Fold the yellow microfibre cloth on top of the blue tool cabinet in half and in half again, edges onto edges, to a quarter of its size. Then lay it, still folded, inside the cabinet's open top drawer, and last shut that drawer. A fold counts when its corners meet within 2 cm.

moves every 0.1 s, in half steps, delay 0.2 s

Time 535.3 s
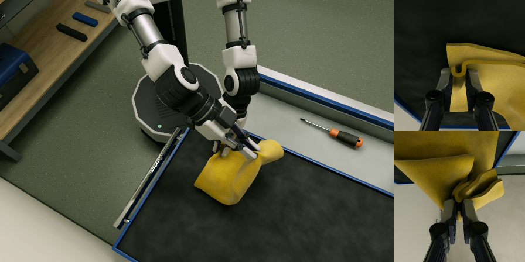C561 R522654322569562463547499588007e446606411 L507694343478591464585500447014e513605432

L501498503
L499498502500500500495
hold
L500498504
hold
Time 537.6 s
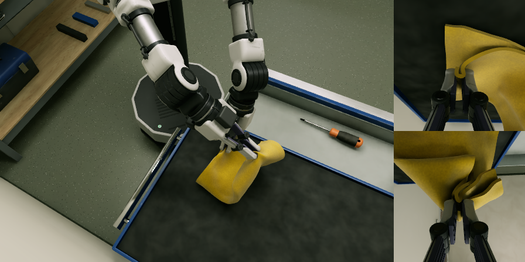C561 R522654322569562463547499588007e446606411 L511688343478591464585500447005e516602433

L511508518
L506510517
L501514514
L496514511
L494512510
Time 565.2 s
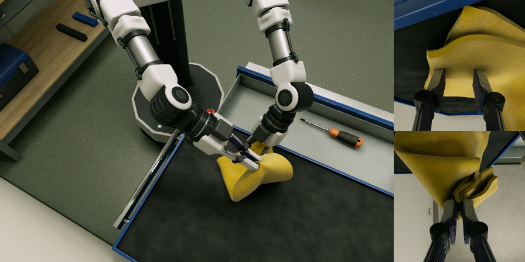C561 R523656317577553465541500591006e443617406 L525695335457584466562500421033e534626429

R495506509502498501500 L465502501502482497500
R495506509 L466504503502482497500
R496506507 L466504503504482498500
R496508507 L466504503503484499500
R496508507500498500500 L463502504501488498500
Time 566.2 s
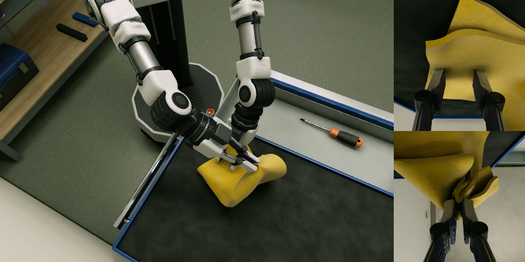C561 R522660318577555468539500592006e443620405 L510695335470586459581500441033e519615429

L481502505500494500500
R498500508 L488502505
hold
hold
hold
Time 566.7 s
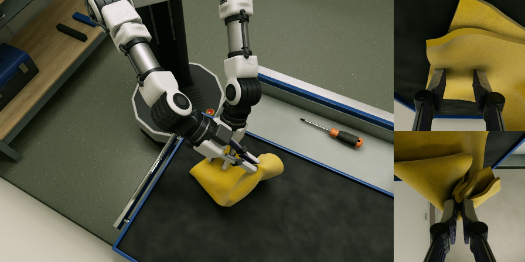C561 R522661318577556468539500592006e443621405 L505695335473587458584500446033e515613430

hold
L499492506
L501480510
L504466514
L507458520500500500518
L516454532500502500500
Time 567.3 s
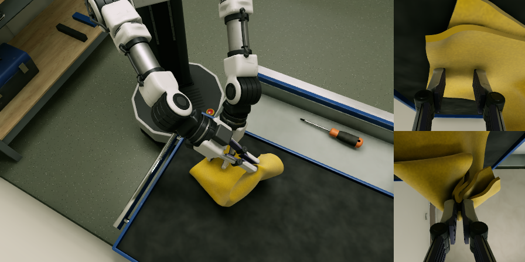C561 R522661318577556468539500592006e443620405 L505693335473587458584500446033e515611430

L526458547499506502538
L535462559498510503500
L539466568498512503533
L544472571496512502500
L548478569496512502500
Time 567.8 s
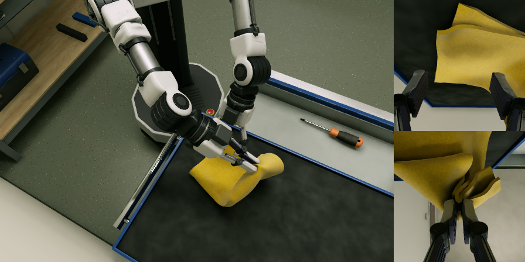C561 R522661318577556468539500592006e443620405 L510684343471586458582500443075e516597435

L552486562498514503500
L556494555498514503500
L556502551497514505500
L555502545495514504500
L544502536495512504500
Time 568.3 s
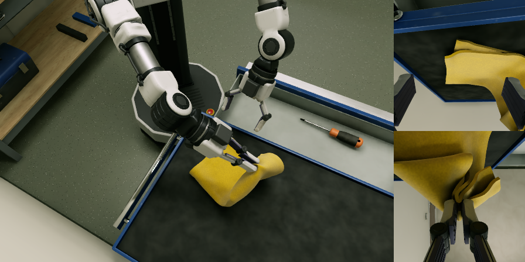C561 R522661318577556468539500592006e443620405 L522679359464584458576500435096e526585443

L529502526496508502500
L513502514
hold
hold
L496498502
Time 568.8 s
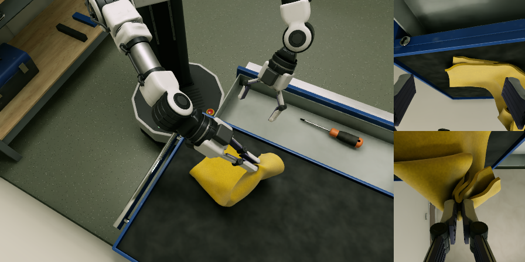C561 R523661318577556468539500592006e443620405 L532680366458581458571500429096e538583447

hold
L498498503
hold
L500500500
hold
hold
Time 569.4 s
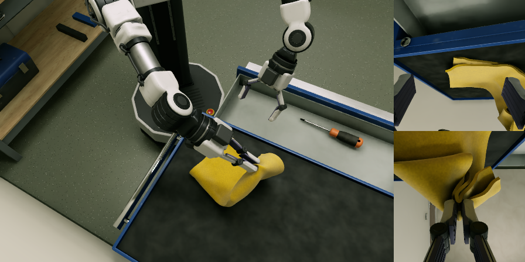C561 R523661318577556468539500592006e443620405 L532680366458581458571500429096e538583447

hold
R489504512502502504500
R482512515505504507500
R475520520506506513500
R470526524507506516500
R467526525506508517500
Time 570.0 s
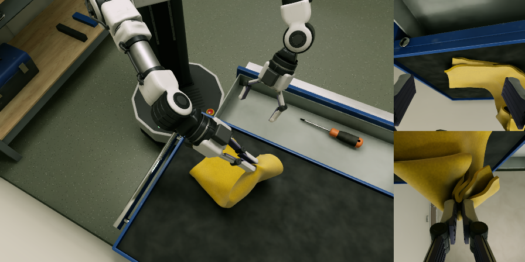C561 R521663318575558468540499592006e443618405 L532680366458581458571500429096e538584447

R466526527508508518500
R466522527510508519500
R465522529511508520500
R465518529511510520500
R465518529511508520500
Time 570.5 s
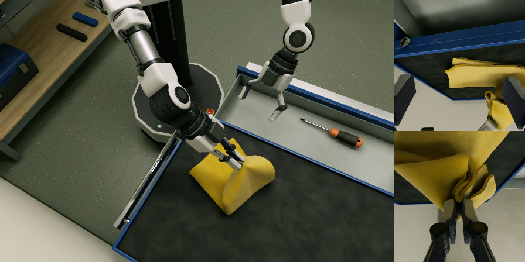C561 R514669323564570467546500589006e444609409 L532680366458581459571500429096e538584447

R465516529510506519500
R466516527511504518500
R473512524510504515500 L497498501
R481508517506502510500
R490504510
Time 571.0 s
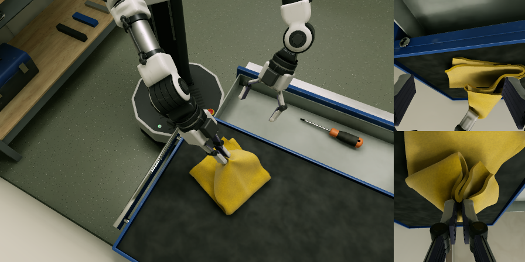C561 R506674329550582470551500586006e444603412 L532680366458581459571500429096e538584447

R494500506502500501500
R495498504502500501500
hold
hold
hold
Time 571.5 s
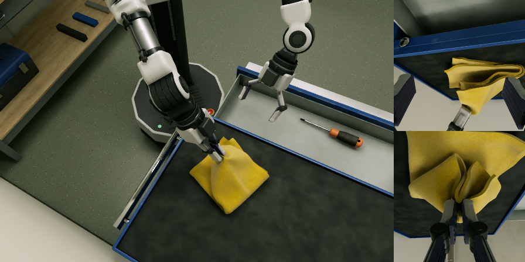C561 R504675331546585473552500585006e445602412 L532680366458581459571500429096e538584446

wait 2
R498498503
R498496503
R502484501499500497500
R506466501497500494500
R510446499495498493500
R513436498493498492500
R516428496493496489500
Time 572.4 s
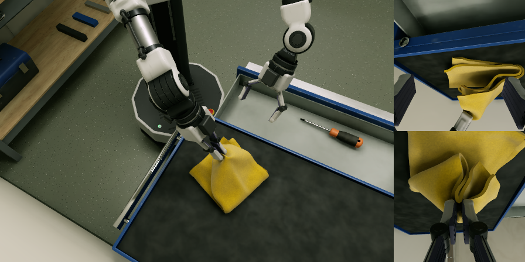C561 R505671331547583472552499585006e444601413 L532680366458581459571500429096e538584446

R515428497493496489500
R515428497494496487500
R517428498494498487500
R518428501494498487500
R517428503493496489500
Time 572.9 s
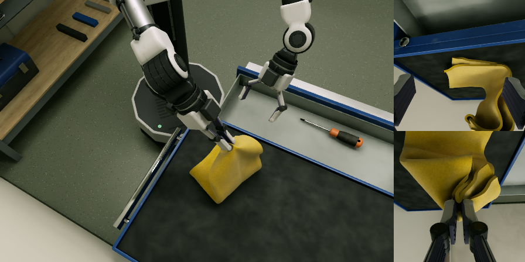C561 R510654329555577469549500587006e444595415 L532680366458581459571500429096e538584446

R517428503493496489500
R519430504494496487500
R519426504494496487500
R516428504494496487500
R514428503493496484500
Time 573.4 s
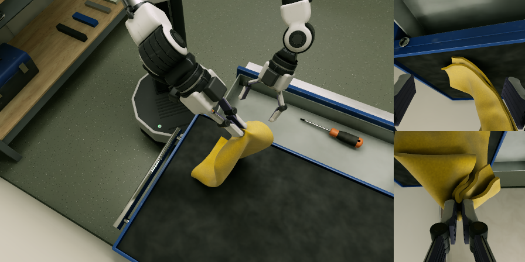C561 R515637329563570466547500588006e443591417 L532680366458581458571500429096e538584446

R512428502491494483500
R507442504494494487500
R502458504496496491500
R500478504
R500490504498500496500
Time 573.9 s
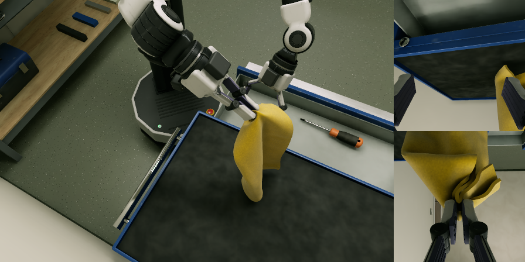C561 R518621329572560465544500590006e442589418 L532680366458581458571500429096e538584446

hold
hold
hold
hold
hold
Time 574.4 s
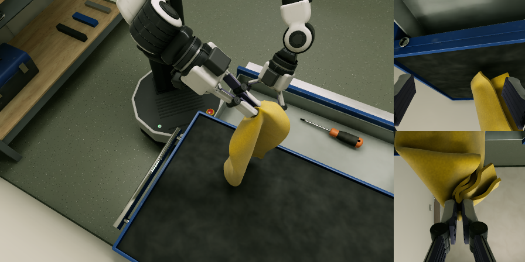C561 R519619329573559465543500590006e441588419 L532680366458581458571500429096e538584446

R496502502
hold
R496500502
R496498502
hold
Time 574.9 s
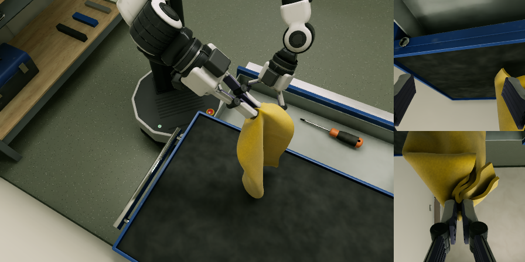C561 R519620329573559465543500590006e441589418 L532680366458581458571500429096e538584446

hold
hold
hold
hold
hold
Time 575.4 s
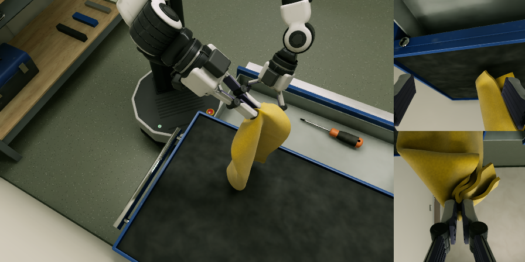C561 R519620329573559465543500590006e441589418 L532680366458581458571500429096e538584446

hold
hold
hold
hold
R497508501501498503500 L510496494500502500500
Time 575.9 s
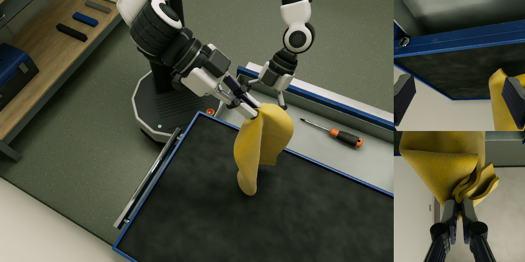C561 R519620329573559465543500590006e441589418 L532680366458581458571500429096e538584446

R499518495501496505500 L524496486500504500500
R499534490505494507500 L539496476500506500500
R495544488506494510500 L544496472500506500500
R480550495506494513500 L534496478
R465550505505492515490 L518496489500502500500
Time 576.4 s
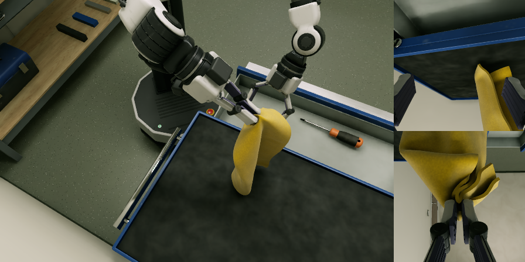C561 R519624327571563468541500591006e442595414 L538679362457581460568500427096e541587445

R453548514505492515500 L503494499
R451546518505494515500 L499494502
R451544518505494515500 L500496500
R452546516505494515500 L505498496
R450544515506496513500 L508498493500502500500
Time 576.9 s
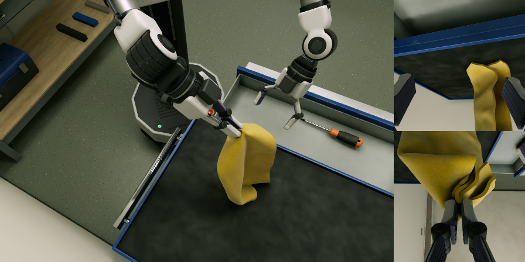C561 R511637327565572475536500593004e440598411 L541679360456581461567501426096e545590444

R449542517505496512500 L511496493
R447540520505496512500 L511494493498504499500
R447538520503494511500 L511492493
R447538520505494512500 L508494493500502500500
R446538518505496512500 L508496493500502500500
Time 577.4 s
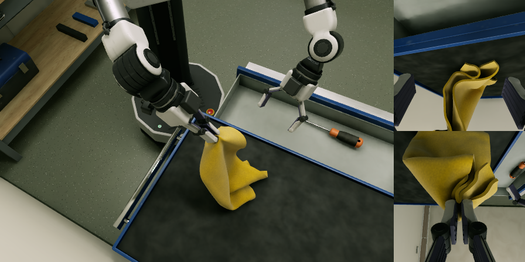C561 R499648330558579480532500595004e436592413 L544678357456581462565500424096e546593444

R447538516505496512500 L505498496
R447536516503496511500 L504496498
R445534519503496511500
R445532519503498511500
R445532519503498511500
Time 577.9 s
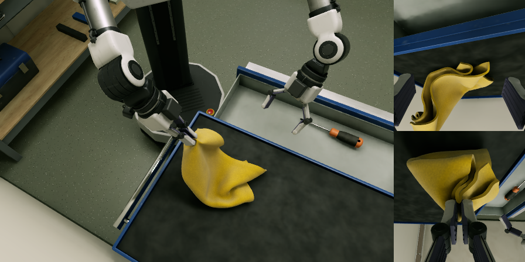C561 R486657333551584485529500596004e431588413 L546678356455581462565500424096e548595443

R443532518503496511500
R443528518504496509500
R442524517502498508500
R440520516
R442516517500500504500
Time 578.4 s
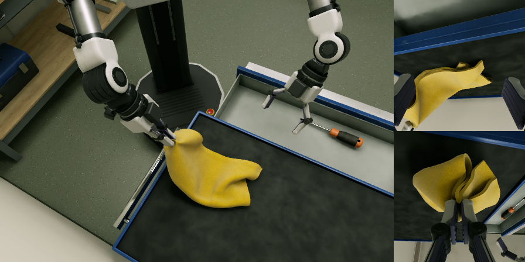C561 R473665337545589488526499596004e426585413 L546678356455581462565500424096e548595443

R452512516
R468506512
R484502507
hold
R498498503502500501500
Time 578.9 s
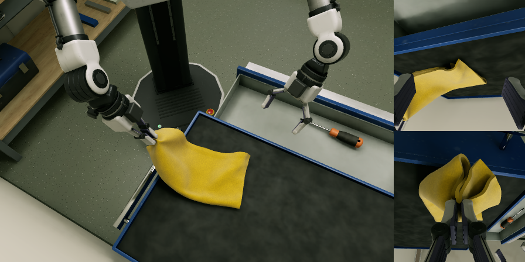C561 R461669340543590488527500596004e419581413 L546678356455581462565500424096e548595443

hold
hold
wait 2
R501498503
R502498501
R502498501
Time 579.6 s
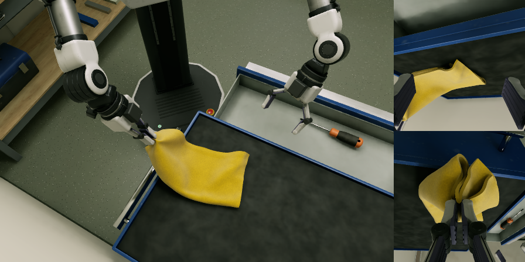C561 R461669340542590489527499596004e418581413 L546678356455581462565500424096e548595443

hold
hold
hold
R483498506
R466498511
R456498516
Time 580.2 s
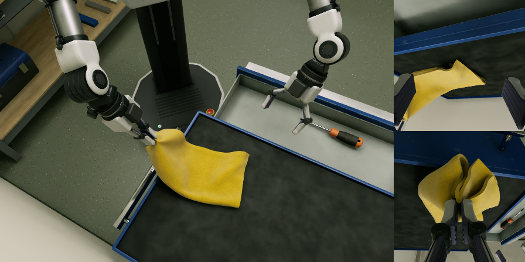C561 R461669340542590489527500596004e418581413 L546678356455581462565500424096e548595443

R456498516
R472498512
hold
hold
R502498501
